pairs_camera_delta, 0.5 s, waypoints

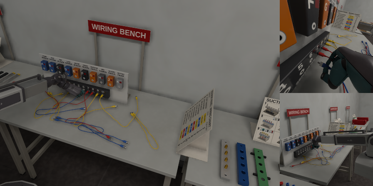R -462 10 1639, 8 48 87, 95 22 -21, 0, tips 18 36 105, 19 58 103, 7 32 70, -8 29 65, -17 31 57. Base. Camera 1047, 6 -81 -58

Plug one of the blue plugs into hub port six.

position x=+5 y=-9 z=+19 thumb thumb_x=+1 thumb_y=+12 thumb_z=-7 index index_x=+2 index_y=-9 index_z=-5 middle middle_x=+0 middle_y=+0 middle_z=+1 ring ring_x=+0 ring_y=+0 ring_z=-2 little little_x=+0 little_y=+0 little_z=+1 | base forward=+0 left=+0 turn_left=+0.0
